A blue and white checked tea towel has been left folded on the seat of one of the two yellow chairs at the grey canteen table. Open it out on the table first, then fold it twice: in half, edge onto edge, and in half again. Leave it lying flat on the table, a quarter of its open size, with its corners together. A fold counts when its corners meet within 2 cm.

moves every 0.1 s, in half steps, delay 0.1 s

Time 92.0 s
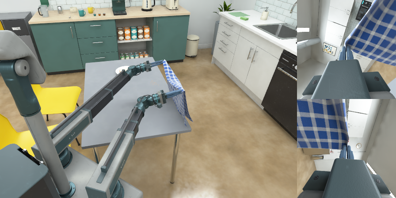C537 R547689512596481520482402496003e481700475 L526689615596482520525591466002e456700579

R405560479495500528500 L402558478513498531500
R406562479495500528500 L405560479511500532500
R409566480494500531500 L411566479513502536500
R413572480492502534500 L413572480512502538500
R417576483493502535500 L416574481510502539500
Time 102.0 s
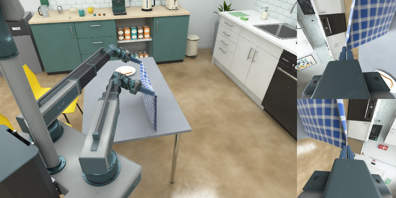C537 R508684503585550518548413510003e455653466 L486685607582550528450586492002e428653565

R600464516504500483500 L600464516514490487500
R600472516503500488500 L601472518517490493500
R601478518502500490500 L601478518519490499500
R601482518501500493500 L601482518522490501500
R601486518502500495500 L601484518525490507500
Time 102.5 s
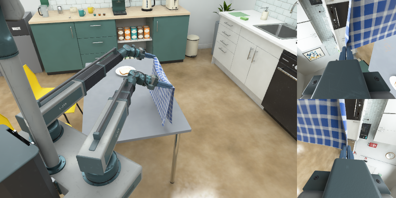C537 R535676508591537519536407508003e474653472 L513677613583537542459591499002e451653564

R600488516500500496500 L601488518526492511500
R600490516 L598490517525492513500
R598492517 L599492519521490513500
R599494519 L599494519515490511500
R597494518 L597494518513490510500
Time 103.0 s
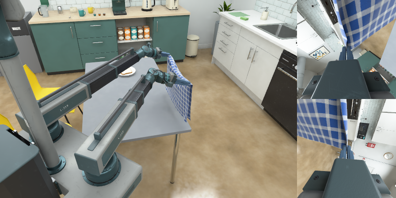C537 R563675514592534519533406508003e496653479 L540675619576534556450585515002e480653563

R577494513 L577494513509492507500
R555494507 L555494507507494506500
R528494504 L526494504
L509494501
hold
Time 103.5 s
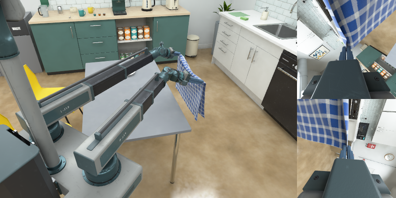C537 R581675518592534519533406508003e512653483 L559675623570534563444581518002e500653563

hold
hold
hold
R497494499
R496494500 L496494500
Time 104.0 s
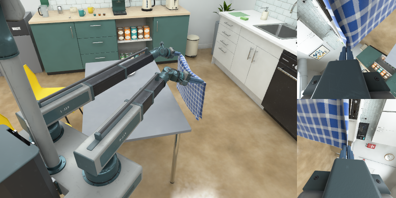C537 R581675518592534519533406507003e512653483 L559675623570534563444581518002e500653563

hold
hold
hold
hold
hold
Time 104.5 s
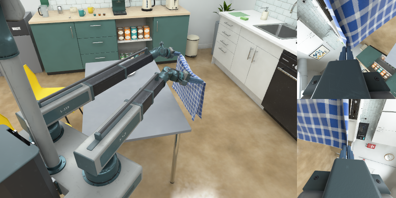C537 R581675518592534519533406507003e512653483 L559675623570534563444581518002e500653563

hold
hold
hold
hold
hold
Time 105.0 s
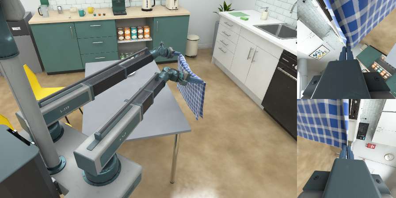C537 R581675518592534519533406507003e512653483 L559675623570534563444581518002e500653563

hold
hold
hold
hold
hold
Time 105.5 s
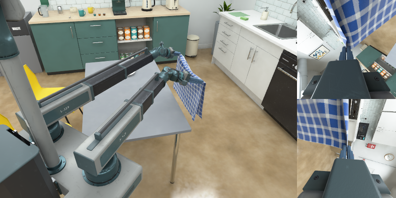C537 R581675518592534519533406507003e512653483 L559675623570534563444581518002e500653563

hold
hold
hold
hold
hold
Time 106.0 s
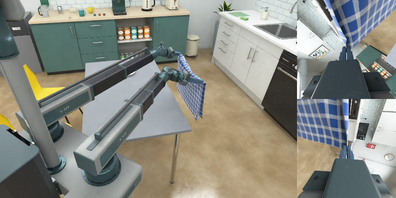C537 R581675518592534519533406507003e512653483 L559675623570534563444581518002e500653563

hold
hold
hold
R499498498 L497496499
R499506498e500510500 L497506499e501510502
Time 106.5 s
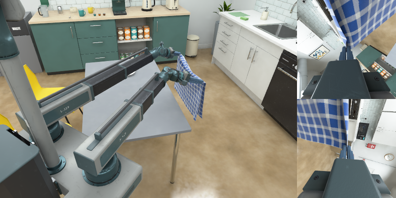C537 R581675518592534519533406507003e512653483 L559675623570534563444581518002e500653563

R499518498e500524500 L499518498e501524502
R499530498e500536500 L499530498e501536502
R497540499e502540499 L499540498e503540501
R497550499e503544501 L497548499e503544503
R499552498e503546501 L499550498e503546503
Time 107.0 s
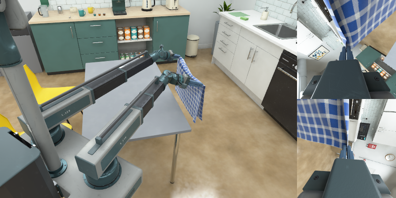C537 R581682518592535519534406508003e512660483 L559682623570535563444581518002e500660563

R499548498501500497500e503544501 L499548498e503544503
R499544498e502544499 L499544498e501544502
R497546499e501544502 L497546499e501544502
R499546498e501544502 L497544499e501544502
R499544498e500544500 L499542498e501544502
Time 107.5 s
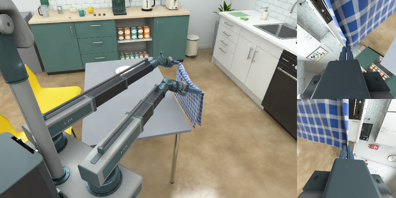C537 R581695518591536519535407508003e512672483 L559695623570536562443580517002e500672564

R499544498e500544500 L499544498e503544501
R497544499e500544500 L499544498e503544501
R497544499e500544500 L499544498e501544502
R499544498e500544500 L499544498e501544502
R499544498e503544501 L497544499e501544502
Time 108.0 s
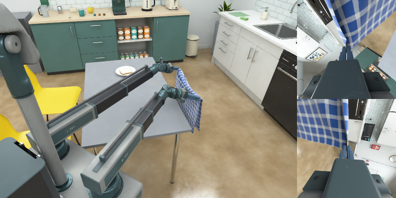C537 R580708518591536519535407508003e512685484 L559708623570536562443580517002e500685563

R499546498e503544501 L497544499e501544502
R499544498e500544500 L498544501e501544502
R499538498e500544500 L500538500e501544502
R499528498e498540501 L499528498e500540500
R497514499e498524501 L499514498e499524498
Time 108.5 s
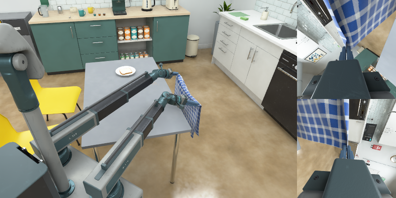C537 R581720518592535519534406508003e512697483 L559720623570535562444581518002e500697564

hold
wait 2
R499496498
hold
hold
R485516495499500509500 L483514496494500507500
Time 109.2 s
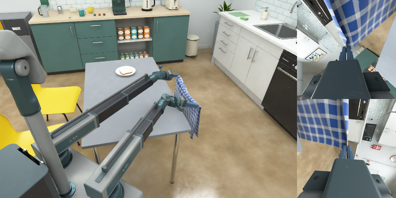C537 R580722518592534519534406507003e512700483 L559722623570534563444581518002e500700563

R468536492497500519500 L466536492487502514500
R452554490495500528500 L450552489480502519500
R440564486492500534500 L442564485473502524500
R433568485491500536500 L435566484469504524500
R428566485492500538500 L428564485469506524500
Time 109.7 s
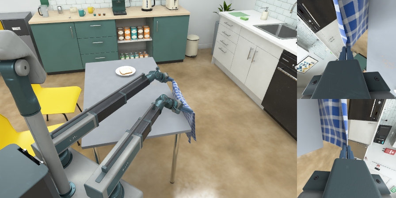C537 R570735516582554517553416512003e508700482 L548735620564555554432573506002e494700565

R424560484494500537500 L424558484469506524500
R419552484493500535500 L419552482468506522500
R414546482494500533500 L414544482469506520500
R412540481494500531500 L412538481471506519500
R409532480494500526500 L412530481475504517500
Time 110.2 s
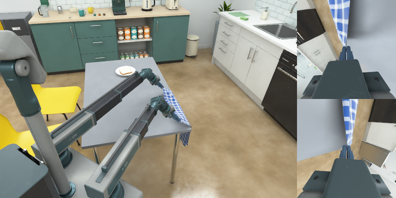C537 R549750511561578513576437516003e502700480 L527750616554578532420559491002e481700574

R410526482495500524500 L408522482478504516500
R407520481498500520500 L407516481482504514500
R409514480498500516500 L407514481483504511500
R407510481497500512500 L408508478487502510500
R407508481498500510500 L407506481490502508500
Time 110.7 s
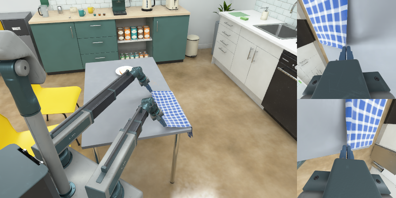C537 R524756506547588510586452518003e489700476 L502756611545588515413547484002e465700579

R409504480499502507500 L407502481492502506500
R409502480500500504500 L409500480
R410500482500500504500 L409498480496500502500
R410500482 L409498480497500503500
R410498482 L410498482
